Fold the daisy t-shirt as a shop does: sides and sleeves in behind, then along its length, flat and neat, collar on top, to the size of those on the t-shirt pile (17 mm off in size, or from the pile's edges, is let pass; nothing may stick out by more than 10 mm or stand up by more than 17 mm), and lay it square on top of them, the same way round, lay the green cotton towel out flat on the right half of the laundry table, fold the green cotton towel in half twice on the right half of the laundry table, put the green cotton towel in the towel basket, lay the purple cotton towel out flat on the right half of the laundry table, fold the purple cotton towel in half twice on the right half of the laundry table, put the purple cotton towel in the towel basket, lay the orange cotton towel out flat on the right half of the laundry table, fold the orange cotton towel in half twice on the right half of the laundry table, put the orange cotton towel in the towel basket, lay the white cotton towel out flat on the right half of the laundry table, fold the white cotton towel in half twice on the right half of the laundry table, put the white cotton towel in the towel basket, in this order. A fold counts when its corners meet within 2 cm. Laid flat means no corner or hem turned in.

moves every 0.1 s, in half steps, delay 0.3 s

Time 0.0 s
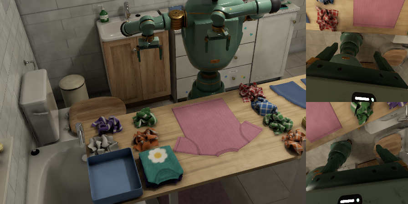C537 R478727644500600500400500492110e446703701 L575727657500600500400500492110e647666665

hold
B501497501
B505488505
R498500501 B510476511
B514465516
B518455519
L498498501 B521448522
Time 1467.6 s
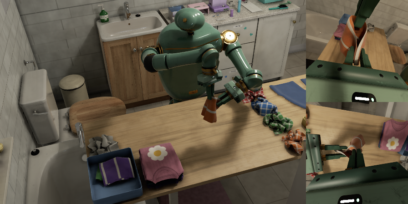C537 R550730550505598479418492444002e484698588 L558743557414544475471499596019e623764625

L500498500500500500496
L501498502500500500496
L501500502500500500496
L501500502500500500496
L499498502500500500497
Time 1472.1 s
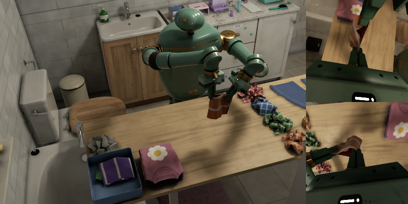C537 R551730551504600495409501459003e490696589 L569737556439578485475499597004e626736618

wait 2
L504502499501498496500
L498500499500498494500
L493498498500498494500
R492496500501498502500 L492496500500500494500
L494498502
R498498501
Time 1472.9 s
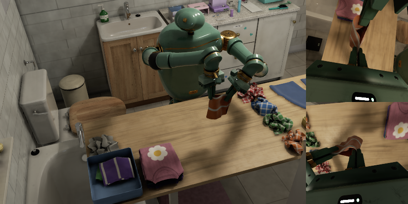C537 R551730551503600494409501459002e490696589 L568737556441579485475499597004e625735617

hold
hold
hold
hold
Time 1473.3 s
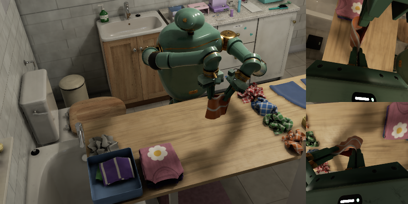C537 R550729550503600495409500458002e490696589 L567737555443581486475500597004e624734617

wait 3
R496506499499502498500 L497506497499500498500
R495516495499504496500 L496512493499502496500
R490524493498506494500 L491520490498504494500
R487530489498508494500 L490524488498506494500
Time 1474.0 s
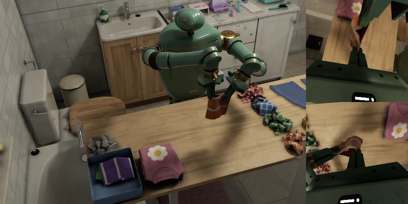C537 R550730550503600495409500458002e490696589 L567737555443581486475500597004e624734617

R487530489496508493500 L488526487498506492500
R489532491496508493500 L488526487496506493500
R488532493498508492500 L489526489496506493500
R488534493498510492500 L490526488496506493500
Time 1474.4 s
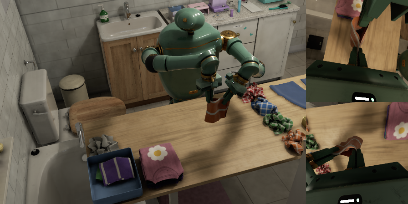C537 R548734549506600493407503462002e485699587 L565741553445583487478501597004e621735616

R488532493498510492500 L489526489496506493500
R488532493498508492500 L489528489498506492500
R488530493498508492500 L489528489498506492500
R486532494498508492500 L489528489496506493500
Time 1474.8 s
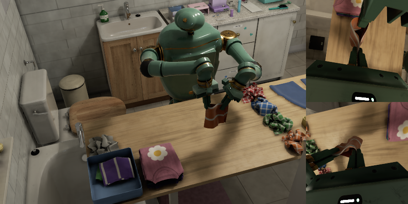C537 R546742547511599490405507468002e478704585 L563747550449585487482505598004e617736615

R488532493496508495500 L487530491495506495500
R488532493495506497500 L487532491495506497500
R488530493494506500500 L487530489496504499500
R486530496494506500500 L487530489496504499500
